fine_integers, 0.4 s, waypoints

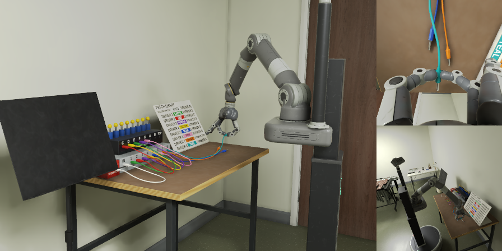R 505 -444 84, 10 -1 -99, 99 -6 10, 5, tips 0 -16 156, 30 111 168, 0 12 159, -30 111 168. Base. Camera -202 1986 545, 36 -92 -16, -93 -37 1
50478,-44431,8418,22248,21022,1031,465,0,-1637,15644,3034,11078,16841,0,1158,15885,-3034,11141,16753,0,0,0

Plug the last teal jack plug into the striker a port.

53240,-36590,16015,19655,22976,2069,0,0,-49,14722,3034,10831,17043,0,-1291,14231,-3034,9945,17480,19,0,-4
